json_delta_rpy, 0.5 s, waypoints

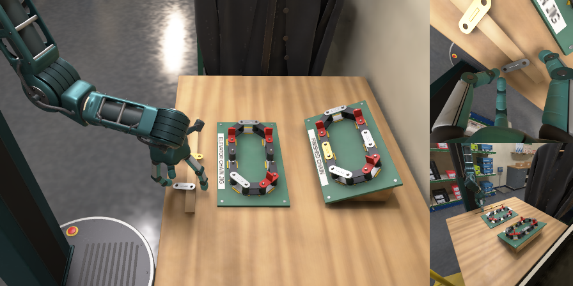R 383 -74 31, 0 1 -100, 19 -98 0, 53, tips 0 -12 152, 69 40 153, -11 6 152. Base. Camera 453 -681 752, 4 71 -70, 100 -5 1

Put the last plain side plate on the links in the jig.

{"arm": {"position": {"x": -2.8, "y": -0.6, "z": -9.6}, "rotation": {"roll": -0.5, "pitch": 0.5, "yaw": 0.0}, "index": {"index_x": -0.3, "index_y": -0.6, "index_z": -0.2}, "middle": {"middle_x": -0.1, "middle_y": -0.4, "middle_z": 0.0}}}
